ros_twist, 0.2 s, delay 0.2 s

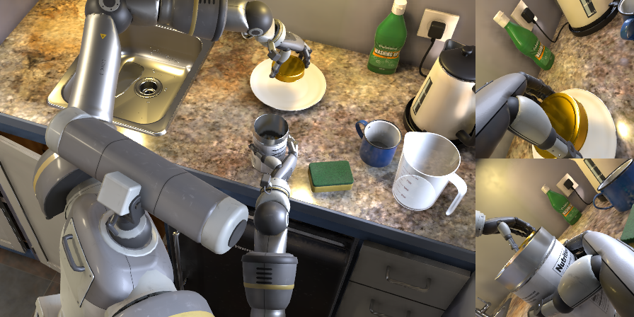R 605 213 74, -3 100 0, 100 3 1, 75, tips 13 -4 104, 18 86 105, 4 79 106, -10 80 103, -24 89 85. L 733 357 122, 0 0 -100, -100 0 0, 79, tips 12 8 104, 17 -82 105, 3 -84 106, -11 -81 102, -23 -79 90. Camera 137 -519 1137, 28 54 -80, 90 -44 2

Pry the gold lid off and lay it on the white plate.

right_twist: {linear: {x: 0.000, y: 0.000, z: 0.000}, angular: {x: 0.00, y: 0.00, z: 0.00}}
right_gripper: {position: 0.059}
right_thumb: {thumb_x: 0.000, thumb_y: 0.000, thumb_z: 0.000}
right_index: {index_x: 0.000, index_y: 0.000, index_z: 0.000}
right_middle: {middle_x: 0.000, middle_y: 0.000, middle_z: 0.000}
right_ring: {ring_x: 0.000, ring_y: 0.000, ring_z: 0.000}
right_little: {little_x: 0.000, little_y: 0.000, little_z: 0.000}
left_twist: {linear: {x: 0.035, y: 0.045, z: -0.079}, angular: {x: 0.00, y: 0.00, z: 0.00}}
left_gripper: {position: 0.064}
left_thumb: {thumb_x: 0.000, thumb_y: 0.000, thumb_z: 0.000}
left_index: {index_x: 0.000, index_y: 0.000, index_z: 0.000}
left_middle: {middle_x: 0.000, middle_y: 0.000, middle_z: 0.000}
left_ring: {ring_x: 0.000, ring_y: 0.000, ring_z: 0.000}
left_little: {little_x: 0.000, little_y: 0.000, little_z: 0.000}
